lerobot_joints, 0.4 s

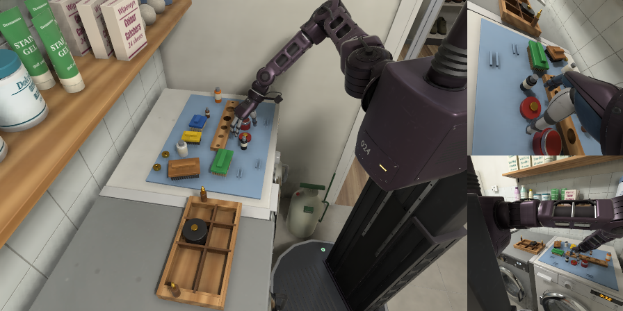R joints 74 109 -119 107 127 -15 -60, 266 -446 909, 0 0 -100, 94 33 0, 78, tips 13 -6 104, 20 85 105, 5 85 105, -8 34 55, -18 33 50. Torso joints 754. Base. Camera 520 323 1603, -18 -67 -72, -96 27 -1
{"j1.pos": 74.2, "j2.pos": 108.7, "j3.pos": -119.2, "j4.pos": 107.0, "j5.pos": 126.7, "j6.pos": -15.5, "j7.pos": -60.3, "grip.pos": 97, "thumb_x.pos": 13.0, "thumb_y.pos": -6.2, "thumb_z.pos": 104.5, "index_x.pos": 20.0, "index_y.pos": 84.7, "index_z.pos": 105.5, "middle_x.pos": 5.1, "middle_y.pos": 85.1, "middle_z.pos": 105.4, "ring_x.pos": -8.0, "ring_y.pos": 34.0, "ring_z.pos": 55.1, "little_x.pos": -17.8, "little_y.pos": 32.7, "little_z.pos": 50.0, "t1.pos": 753.9, "forward.pos": 0.0, "left.pos": 0.0, "turn_left.pos": 0.0}

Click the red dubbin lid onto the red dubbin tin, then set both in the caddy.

{"j1.pos": 85.7, "j2.pos": 105.7, "j3.pos": -133.8, "j4.pos": 102.2, "j5.pos": 133.3, "j6.pos": -13.5, "j7.pos": -69.7, "grip.pos": 79, "thumb_x.pos": 13.0, "thumb_y.pos": 2.3, "thumb_z.pos": 105.1, "index_x.pos": 20.0, "index_y.pos": 78.3, "index_z.pos": 105.5, "middle_x.pos": 5.1, "middle_y.pos": 78.4, "middle_z.pos": 105.4, "ring_x.pos": -8.0, "ring_y.pos": 34.0, "ring_z.pos": 55.2, "little_x.pos": -17.6, "little_y.pos": 32.8, "little_z.pos": 50.1, "t1.pos": 753.9, "forward.pos": 0.1, "left.pos": 0.0, "turn_left.pos": 0.0}
